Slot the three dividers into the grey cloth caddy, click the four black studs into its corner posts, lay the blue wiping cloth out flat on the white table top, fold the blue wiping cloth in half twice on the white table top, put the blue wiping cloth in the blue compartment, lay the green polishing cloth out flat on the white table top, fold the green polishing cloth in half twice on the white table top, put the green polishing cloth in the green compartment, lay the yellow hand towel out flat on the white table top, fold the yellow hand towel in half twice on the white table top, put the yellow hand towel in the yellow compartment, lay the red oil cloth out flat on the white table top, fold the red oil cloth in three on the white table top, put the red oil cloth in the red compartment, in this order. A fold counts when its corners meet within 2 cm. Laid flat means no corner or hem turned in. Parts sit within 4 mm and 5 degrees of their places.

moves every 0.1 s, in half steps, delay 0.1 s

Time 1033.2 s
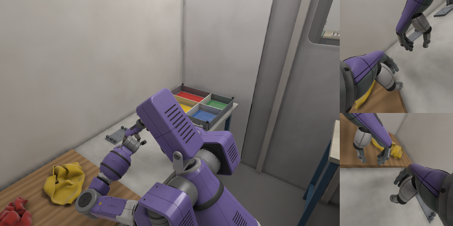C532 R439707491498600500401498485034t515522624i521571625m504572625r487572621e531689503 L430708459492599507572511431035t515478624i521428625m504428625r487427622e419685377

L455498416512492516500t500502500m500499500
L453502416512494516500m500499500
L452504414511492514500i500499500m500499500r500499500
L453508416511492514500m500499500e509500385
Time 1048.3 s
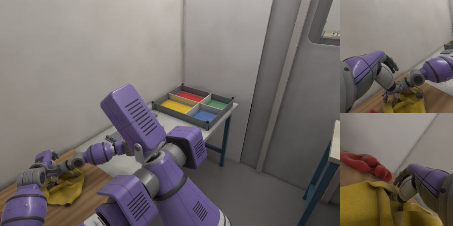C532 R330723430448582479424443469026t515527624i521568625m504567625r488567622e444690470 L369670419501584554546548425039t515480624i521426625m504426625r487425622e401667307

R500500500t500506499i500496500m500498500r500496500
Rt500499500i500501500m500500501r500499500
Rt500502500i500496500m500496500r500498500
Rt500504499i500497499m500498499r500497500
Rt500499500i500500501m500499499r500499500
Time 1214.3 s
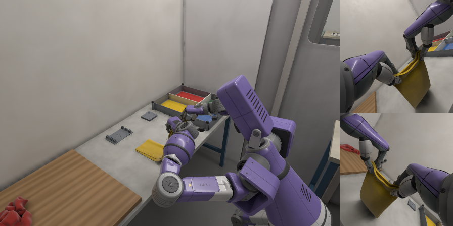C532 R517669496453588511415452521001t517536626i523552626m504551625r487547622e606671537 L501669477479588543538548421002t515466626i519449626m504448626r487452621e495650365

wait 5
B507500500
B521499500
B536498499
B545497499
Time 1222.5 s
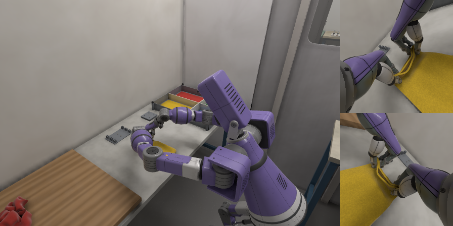C532 R460731538500600499402500521000t518537626i522554627m504551625r487547622e558687534 L444732519501600501539500408002t516466626i519449626m504448626r487452621e477673426

hold
R501502504
hold
Rr500501500
Rt499514494i498490496m500500499r500505500 Lt501482494i501507497m500502498r500496501
Rt498502498i499504500m500508500r500512500 Lt500495497i502494501m500494499r500489501
Rt497493499i499510499m500513500r500516500 Lt499504498i502489500m500488499r500485500
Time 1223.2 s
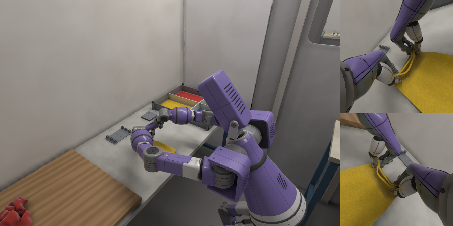C532 R460731538500600499402500521001t518537625i522554627m504551625r488548622e558687534 L444732519500600500539500408002t516466626i519449626m504448626r487452621e477673426

Rt497491500i499512500m500513501 Lt499505498i501486500m500488500r501489500
Rt498491500i499508498r500508500 Lt499506499i500489497r501492500
Rt499496500i500503499m500502500 Lm500497500r500496500
Ri500499499 Lt500501501i500499500
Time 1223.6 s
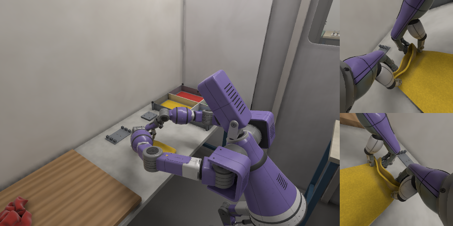C532 R460731538500600500402500521021t515530625i521566626m504565625r487564622e558687534 L444732518500600500539500408019t515470624i521436625m504436625r488437622e477673426

Rt500501500
hold
Ri500499500 Lt500495499m500502500r500505500
Lt501490498i500503499m500503500
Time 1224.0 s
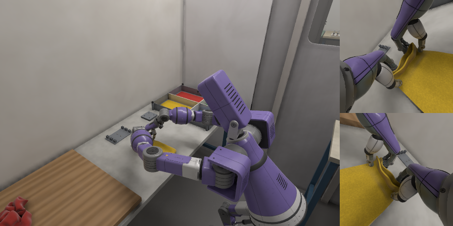C532 R460731538500600500402500521021t515529624i521565625m504565625r487565622e558687534 L444732518500600500539500408021t515471625i521435625m504435625r487435622e477673426

Li500502499
Lt500496499r500502500
Lt499507501i500499501m500498500r500496500
R502500500 Lr500495500
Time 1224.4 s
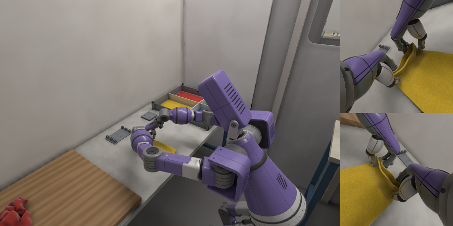C532 R460731538500600500402500521020t515529624i521564625m504565625r487565622e558687534 L444732518500600500539500408010t516463623i521437624m504438625r487440622e477673426

hold
hold
hold
R498498500t500499500i500502500m500501500r500501500 L499500504t500501500i500499500m500499500
R494498501t500497500i500503500m500503500r500503500 L497498507t500503500i500497500m500498500r500498500
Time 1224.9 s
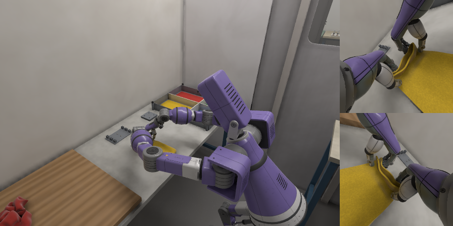C532 R460731538500600500402500521020t515529624i521564625m504565625r487565622e559687534 L444732518500600500539500408019t515470624i521436626m504436625r487435622e477673426

R490496500t500491500i500508500m500508500r500508500 L496496509t500508500i500492500m500492500r500492500
R490494500t500497500i500502500m500502500r500502500 L494494510t500503500i500498500m500498500r500498500
R500482500t500494500i500506500m500506500r500506500 L498484500t500506500i500494500m500494500r500494500
R511468502t500491500i500509500m500509500r500509500 L502472489t500509500i500491500m500491500r500491500
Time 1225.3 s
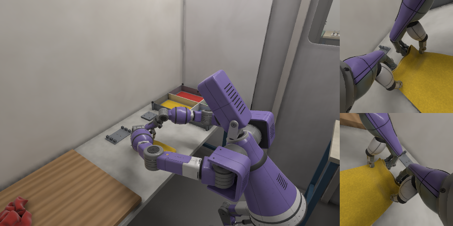C532 R458731538500600500402500521032t515523624i521570625m504570625r487571622e557686533 L443731520500600500539500408030t515476624i521431626m504430625r487430622e478673429

R517460502e517480521 L500462484t500510500i500490500m500490500r500490500e491472477
R519462502i500506500 L500458482
R521464503 L502460481
R519464502 L502462483
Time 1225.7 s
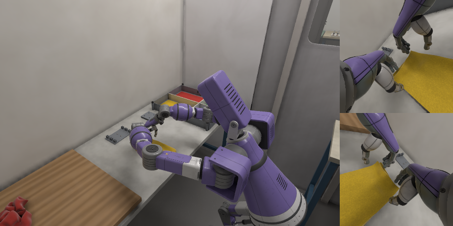C532 R462723539500600500402500521048t515515625i521579625m504579625r487579622e560683536 L443724517500600500539500408048t515485624i521422626m504421625r487421622e476668425

R515472503 L503472485
R511480502 L502480489
R507490503
L500498498
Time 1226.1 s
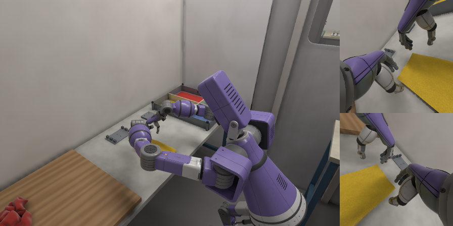C532 R465717539500600500402500521049t515515624i521579625m504579625r487580622e563680539 L444717514500600500539500408050t515486624i521421626m504421625r487420622e475665420

hold
hold
hold
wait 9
R514498499501502506500t500499500i500501500m500501500r500501500 L495502497504504501500i500499500r500499500
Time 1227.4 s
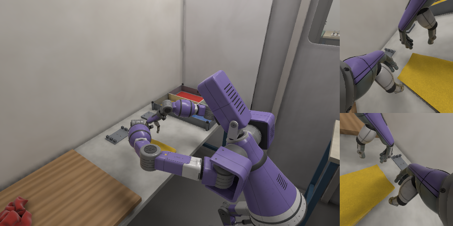C532 R465716539500600500402500521049t515515624i521579625m504579625r487580622e563680539 L444717514500600500539500408050t515486624i521421626m504421625r487420622e475665420

R532496497503502512500t500498500i500502500m500502500r500502500 L490504492511508502500t500501500m500499500r500498500
R551494497506502517500t500497500i500502500m500503500r500503500 L484506483517514502500i500499500
R565494496507504523500i500502500 L477508479521518503500t500502500i500498500m500498500
R570494495506504525500t500497500i500503500m500503500r500503500 L472508477524518505500
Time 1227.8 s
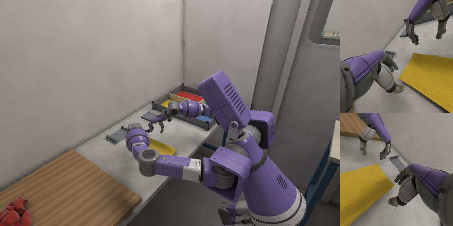C532 R473715539490599504403489523054t514513625i521581625m504581625r487582622e572683544 L441718512499600509532509406051t515486624i521420626m504420625r487419622e474668416

R573492496506504525500e597516530 L470508478526518505500t500502500i500498500m500498500r500498500
R569490495505504523500t501497500i500503500m500503500r500503500 L470508478525520503500
R569490495505504523500 L468510476523520503500t500502500i500498500m500498500
R565492498505504523500t500497500i500503500m500503500r500503500 L471510480524518505500
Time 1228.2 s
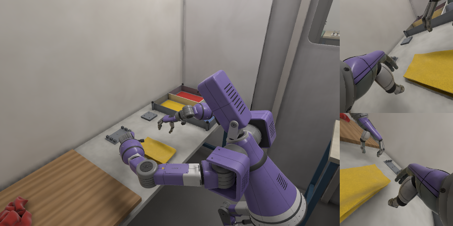C532 R488713538471595509408470525060t515510625i521584625m504584625r487585622e593687551 L435720508499596528517527405055t515488624i521418626m504418625r487417622e473676407

R566494502506504525500 L469508478524518505500t500502500m500498500r500499500
R568496501506504525500t500496500i500503500m500503500r500503500 L469508478524520505500
R564496502507504523500 L473510481524520505500i500499500r500498500
R549498501506502519500t500497500i500503500m500503500r500502500 L480510486519516504500
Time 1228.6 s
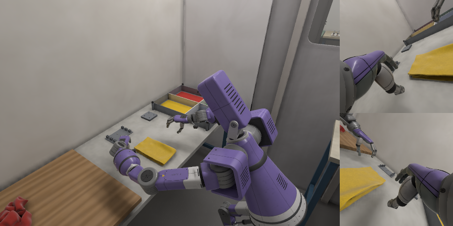C532 R502711538454587515417451526066t515506625i521587625m504587625r487588622e613690552 L428721504501590544503544410058t515490624i521417626m504416625r487416622e474686406

R535500500503502514500i500502500 L487508489513510503500
R518500500m500501500r500501500 L493504495507504503500
R506500501500500502500
hold
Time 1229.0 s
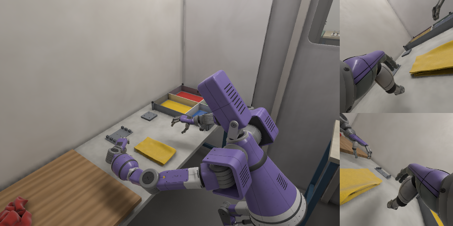C532 R508711538446583517421444526070t515504625i521589625m504589625r487589622e624691550 L426722502502585552496552415059t515490624i521416626m504416625r487415622e476690409

L500500500
hold
hold
R494502493498502492500t500502500i500498500m500499500r500499500
R490504482495502487500t500506500i500496500m500498500r500497500
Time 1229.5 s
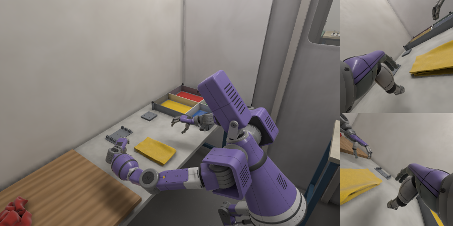C532 R508711538447583517421444526070t515504625i521589625m504589625r487589622e624691550 L426722502502585552496552415059t515490624i521416626m504416625r487415622e476690409

R485506471491502479500t500503500m500497500e451496509
R482506463490502472500t500504500i500497500r500496500
R479506460489502470500t500501500i500498500m500498500r500498500
R476508458489500468500r500495500
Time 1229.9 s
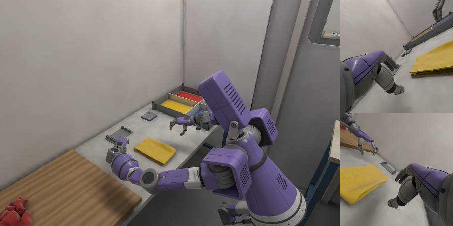C532 R505713531462592512413460530062t515509625i521585625m504587625r487586622e614690552 L426722502502585552496552415059t515490624i521416626m504416625r487415622e476690409

R477510460489500468500t500507500i500495500m500497500
R479510460489502470500t500504500i500495500m500495500r500496500
R479508460491502469500t500504500i500495500m500495500r500497500
R477506462491502469500t500504500i500496500m500495500r500496500
